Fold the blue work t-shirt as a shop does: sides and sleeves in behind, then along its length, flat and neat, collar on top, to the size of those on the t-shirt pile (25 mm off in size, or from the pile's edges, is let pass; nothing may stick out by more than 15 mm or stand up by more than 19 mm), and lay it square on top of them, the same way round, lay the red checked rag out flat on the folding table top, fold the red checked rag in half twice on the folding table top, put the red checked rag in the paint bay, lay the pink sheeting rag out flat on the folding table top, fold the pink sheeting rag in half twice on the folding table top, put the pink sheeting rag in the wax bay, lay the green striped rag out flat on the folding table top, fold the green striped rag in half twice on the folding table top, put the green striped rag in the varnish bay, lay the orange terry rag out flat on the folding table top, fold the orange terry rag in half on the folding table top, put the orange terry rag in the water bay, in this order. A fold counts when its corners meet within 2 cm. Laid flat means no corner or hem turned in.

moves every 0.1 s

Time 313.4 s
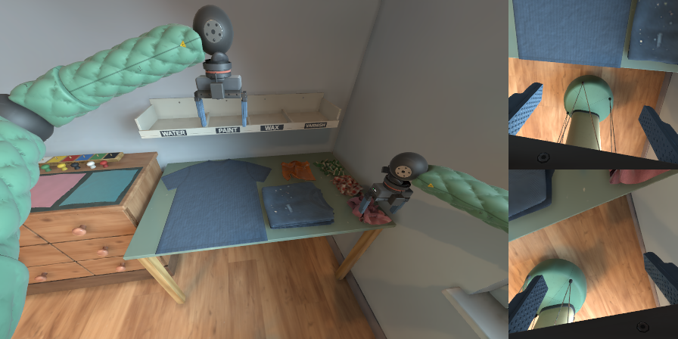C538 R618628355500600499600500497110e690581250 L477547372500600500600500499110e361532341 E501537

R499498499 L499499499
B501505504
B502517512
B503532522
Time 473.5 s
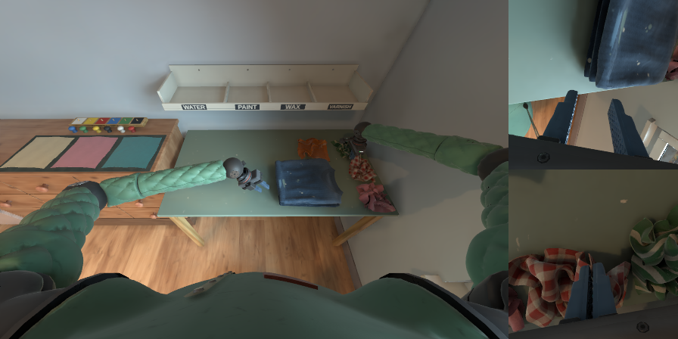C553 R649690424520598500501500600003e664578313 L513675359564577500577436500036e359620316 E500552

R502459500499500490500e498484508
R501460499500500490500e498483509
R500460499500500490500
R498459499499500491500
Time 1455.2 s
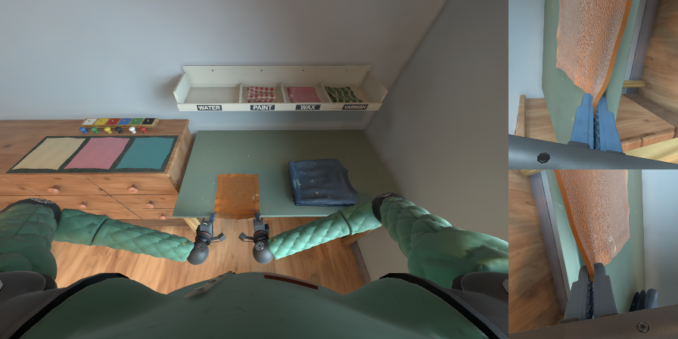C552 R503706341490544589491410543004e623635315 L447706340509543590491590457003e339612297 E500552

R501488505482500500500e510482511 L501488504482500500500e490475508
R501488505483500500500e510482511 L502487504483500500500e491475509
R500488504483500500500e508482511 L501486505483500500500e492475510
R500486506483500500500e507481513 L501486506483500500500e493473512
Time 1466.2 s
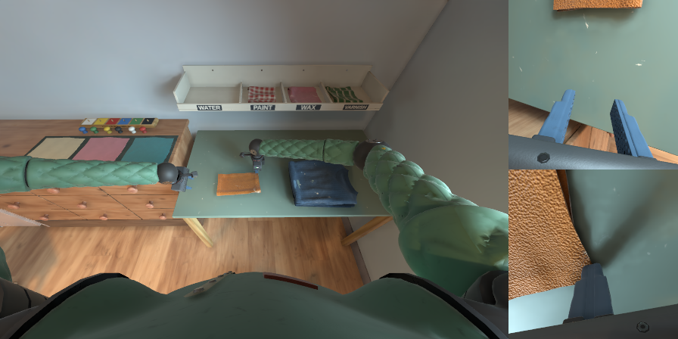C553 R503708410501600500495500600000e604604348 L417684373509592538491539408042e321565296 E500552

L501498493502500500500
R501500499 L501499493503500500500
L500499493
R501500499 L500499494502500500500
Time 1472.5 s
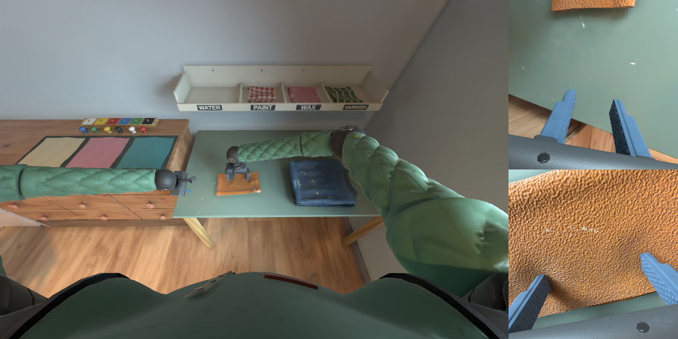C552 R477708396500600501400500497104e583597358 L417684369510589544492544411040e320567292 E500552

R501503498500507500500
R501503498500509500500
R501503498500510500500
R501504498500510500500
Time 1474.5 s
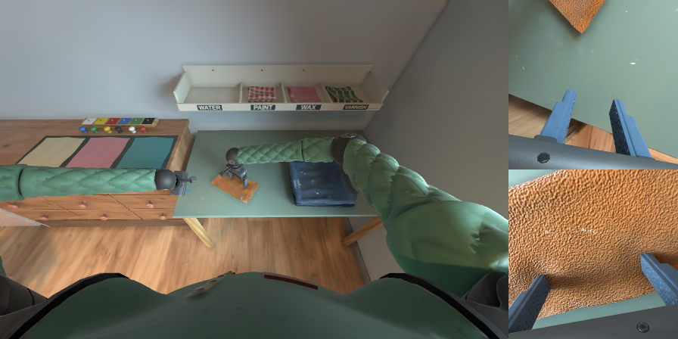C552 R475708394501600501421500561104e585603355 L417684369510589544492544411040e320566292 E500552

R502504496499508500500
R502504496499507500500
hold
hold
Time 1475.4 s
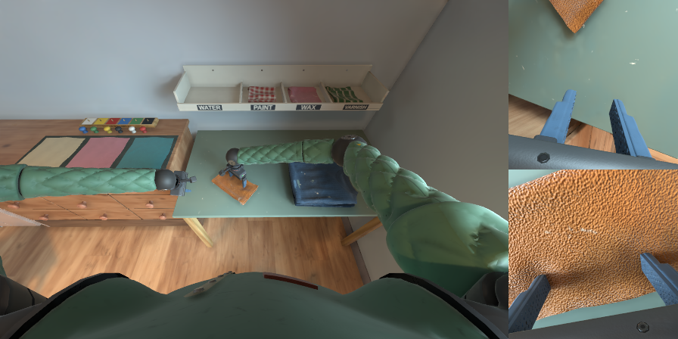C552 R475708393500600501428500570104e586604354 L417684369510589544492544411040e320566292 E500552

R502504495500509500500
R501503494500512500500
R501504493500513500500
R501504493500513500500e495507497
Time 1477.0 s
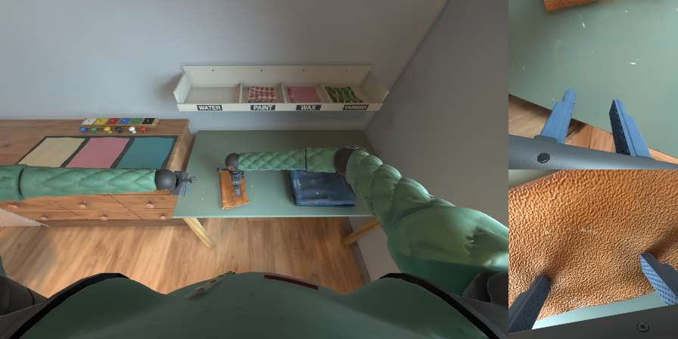C552 R475708385501600500490500599104e590611349 L417684369510589544492544411040e320567292 E500552

R501503491500512500500
R501503491500512500500
R501504490500513500500
R501504490500513500500
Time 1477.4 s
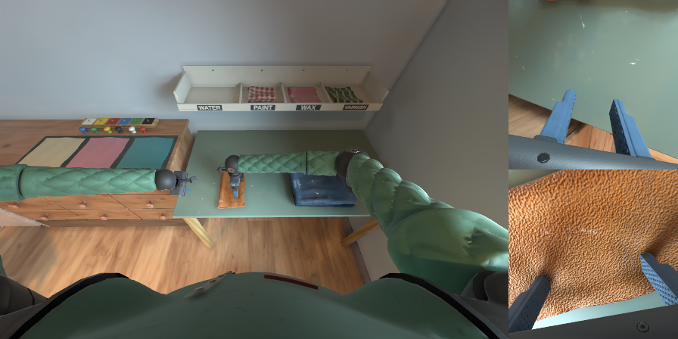C552 R475708382500600500508500600103e591614347 L417684369510589544492544411040e320567292 E500552

R501503490499512500500
R501503489499512500500
R501503489500513500500
R501504489500513500500
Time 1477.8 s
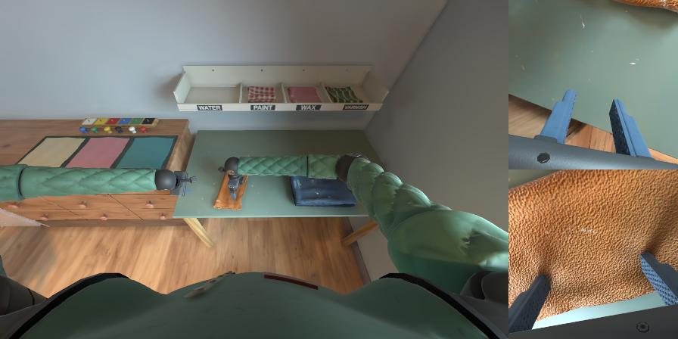C552 R475708379500600500525500597103e592617345 L417684369510589544492544411040e320567292 E500552

R501504490500512500500e497507497
R502504489500512500500
R502504489499512500500
R502503489499513500500
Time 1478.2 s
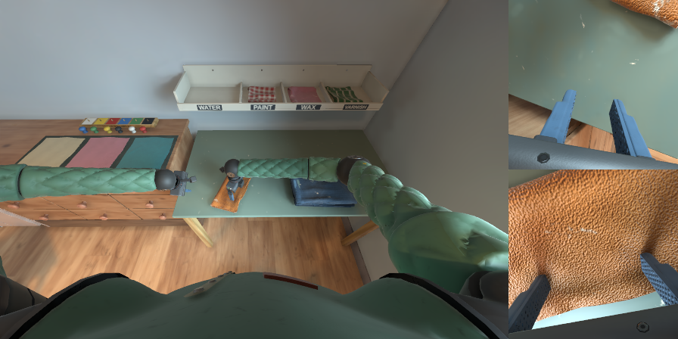C552 R475708375500600500542500591103e593619343 L417684369510589544492544411040e320566292 E500552

R501503489500513500500
R501503488500512500500
R501503488499512500500
R501504488499512500500
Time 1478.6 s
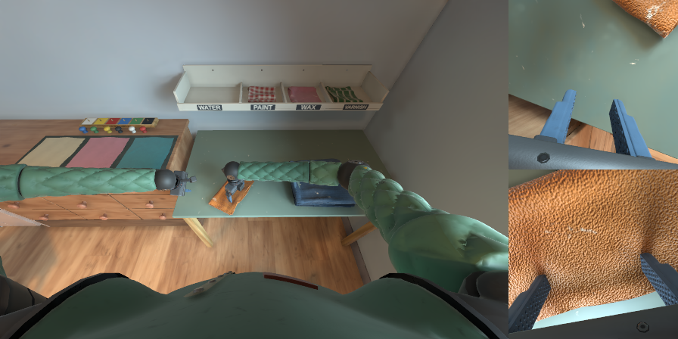C552 R475708372500600500557500582103e595622341 L417684369510589544492544411040e320566292 E500552

R500504487500512500500
R501504487500512500500
R501504487499513500500
R501504487499512500500
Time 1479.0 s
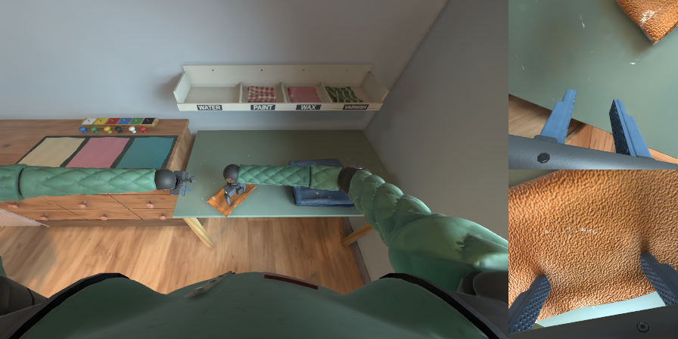C552 R474708368500600500571500570103e596626338 L417684370510589544492544411040e320566292 E500552

R501504486499512500500e496508494
R500504486499512500500
R500504487500512500500
R501504487500512500500
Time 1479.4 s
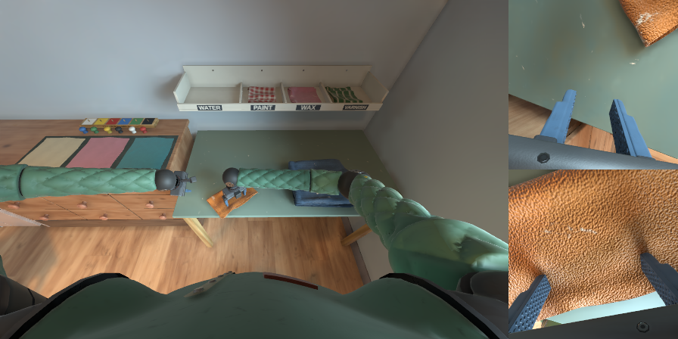C552 R474708363500600500582500557103e596629335 L417684370510589544492544411040e320567292 E500552

R502504486499513500500
R502504486499512500500
R502504486499512500500
R502504486499512500500
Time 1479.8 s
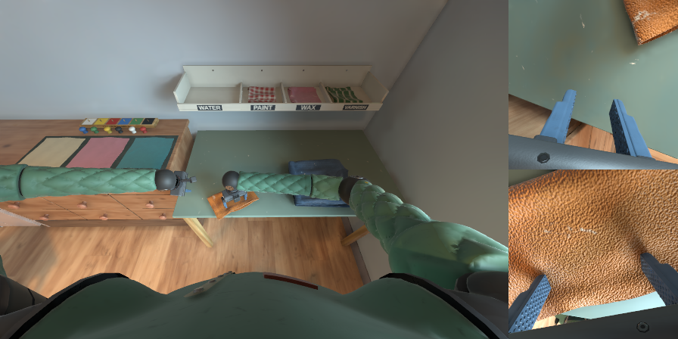C552 R474708359500600500591500541103e597633331 L417684370510589544492544411040e320567292 E500552

R502503486499512500500
R501504485499512500500
R501504485500512500500e497509493
R501503486500512500500
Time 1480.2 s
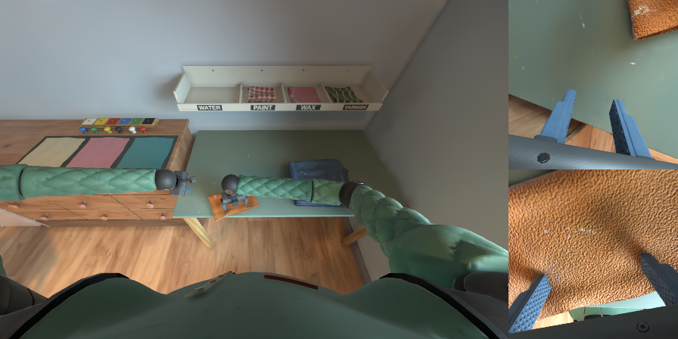C552 R474708354500600500597500524103e598637328 L417684370510589544492544411040e320567293 E500552

R501503485499512500500
R501503483499512500500
R501503484499511500500
R501503486499510500500
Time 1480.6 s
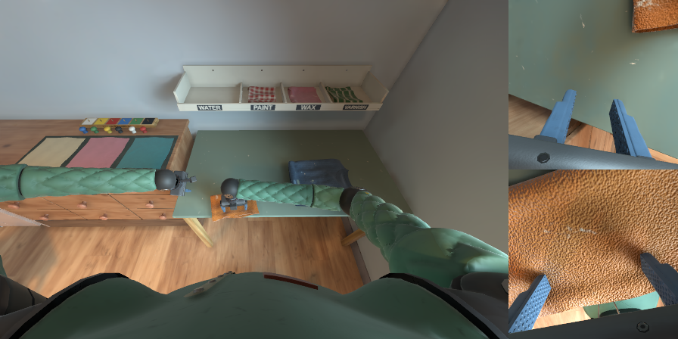C552 R475708348500600500600500507103e598641324 L417684370510589544492544411040e320567292 E500552

R501503488500509500500
R502503490500506500500
hold
R501503496499501500500
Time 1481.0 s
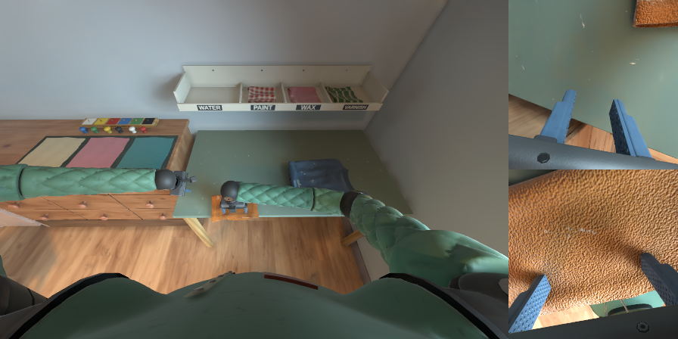C552 R475708346500600500600500500103e599643321 L417684370510589544492544411040e320567293 E500552

hold
hold
R501503496500502500500
R501503495500504500500
R502503495500505500500
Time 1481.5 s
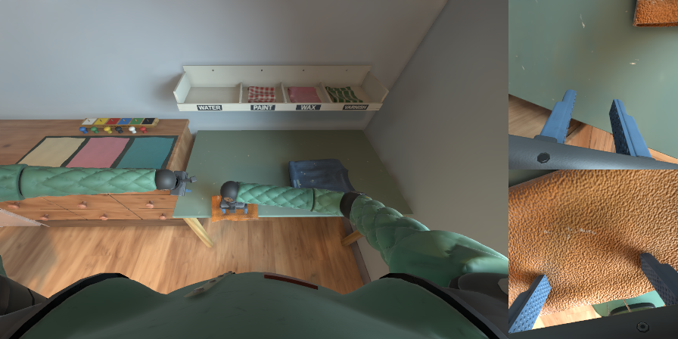C552 R475708345500600500600500497103e598644320 L417684370510589544492544411040e320567293 E500552

R502503494499505500500
hold
hold
hold
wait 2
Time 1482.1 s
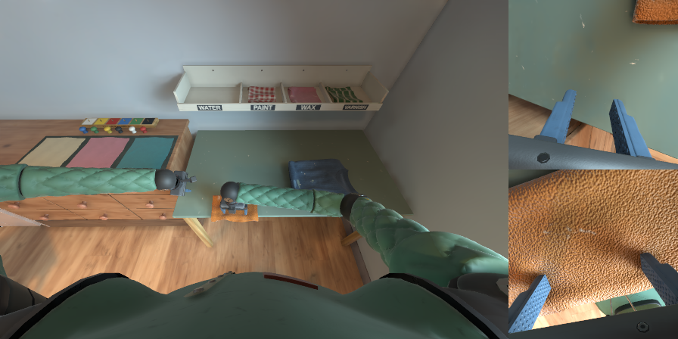C552 R475708345500600500600500493103e599645319 L417684370510589544492544411040e320567293 E500552

R501499498 L503499496
R501494498500499500500e498496505 L504499492502500500500
R501489497500498500500e499494507 L506499488504500500500
R501484497500497500497 L507499485505500501500
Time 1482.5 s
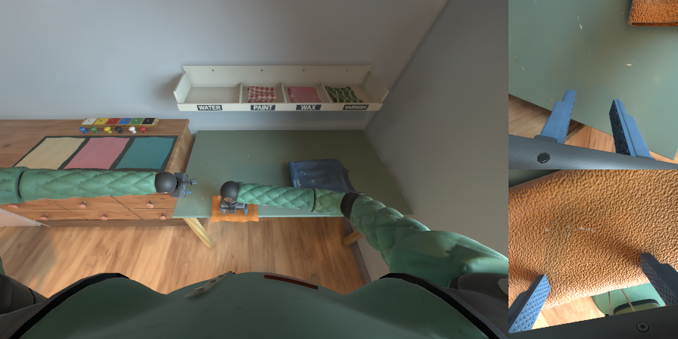C552 R475706344500600500600500494104e599643320 L418684367510588546492547412040e319568291 E500552

R502485499502494500500 L507500484505500501500
R503488500504491499494 L507500485505500500500
R506490499506487498500 L508501485505500500500
R508491498507485497495 L507501486505500500504
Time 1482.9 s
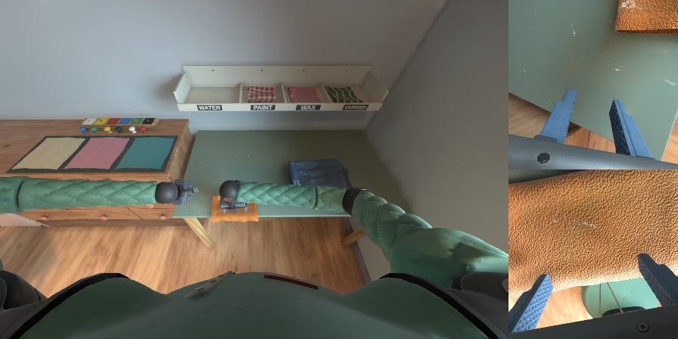C552 R476701344501600505600499508098e601640324 L421685361509585552491553416040e319571288 E500552

R509492497507484497500 L508501487505500500500e502507501
R511492496507484497496 L509502487505500500500
R513492495507485497500 L510502488505500500497
R513493494507485497496e509484510 L510502487505500500500
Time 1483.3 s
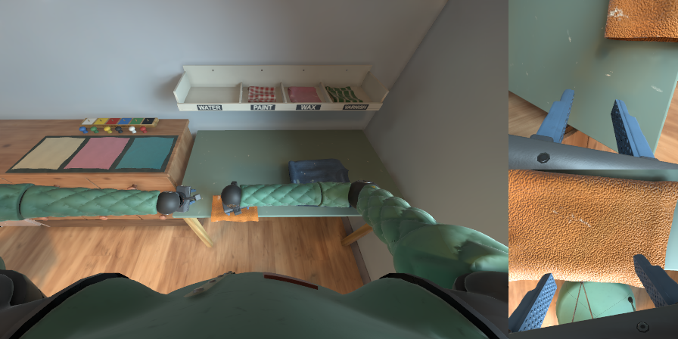C552 R480697342503599516595492531089e605634327 L424686356509581559492559420044e319575287 E500552

R514493494507484497500 L509502487505500500500
R514494494507484497496 L508502488505500500500
R513496494507485498500 L508503488505500500500
R513496493507484498496 L509503488505500500500
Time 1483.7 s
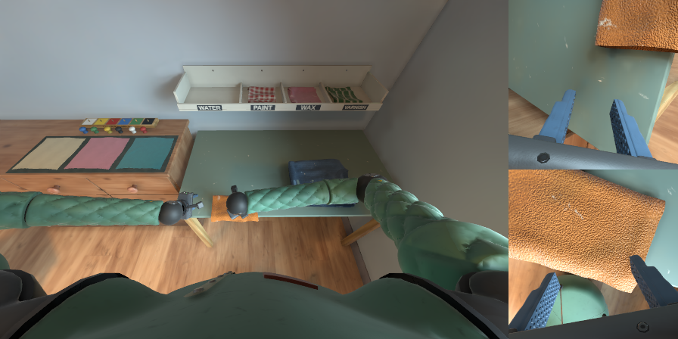C552 R486696340502596528584484551081e610628330 L428688350509576564492565424041e320580286 E500552

R512496493507484497500 L509503488505500500500
R510498494507485497496e506486509 L509503488505500500504
R510499495509487495500 L509503487505500501500
R510499495511488494496 L509503487505500501500
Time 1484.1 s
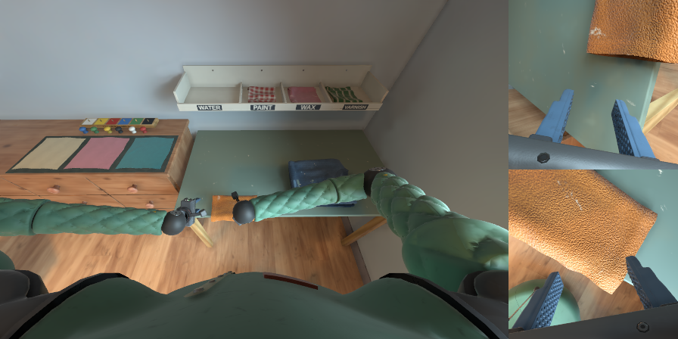C552 R490695338499592539569472567073e614622333 L431689346509571570491570430045e321585286 E500552

R510499494511489493500 L508504486506500500500
R510500493512489493496 L509504486506500500500e506513502
R509501492512489493500 L509504486506500500500e506512504
R509502493512489493496 L508505486505500500500
